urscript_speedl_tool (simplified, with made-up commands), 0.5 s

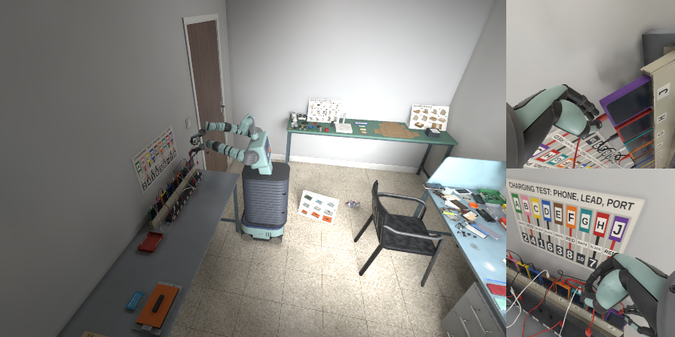R -508 995 1852, -14 81 -57, -98 -5 17, 0, tips 15 32 91, 16 43 92, 6 37 56. L -587 1191 2007, -28 33 -90, 96 8 -27, 8, tips 12 -29 103, 18 -49 106, 5 -49 106. Base. Camera 2147, -1 55 83, 100 1 0

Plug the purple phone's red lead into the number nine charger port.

right: speedl(in_tool([0.000, -0.001, -0.001, 0.00, 0.00, 0.00]), a=5)
right: rq_move(254)
right: set_thumb([0.000, 0.000, 0.000])
right: set_index([0.000, 0.000, 0.000])
right: set_middle([0.000, 0.000, 0.000])
left: speedl(in_tool([-0.109, 0.137, 0.005, -0.15, 0.19, 0.08]), a=5)
left: rq_move(166)
left: set_thumb([0.001, 0.010, 0.001])
left: set_index([0.000, -0.013, 0.000])
left: set_middle([-0.001, -0.013, 0.000])
set_base([0.000, 0.000, 0.000])
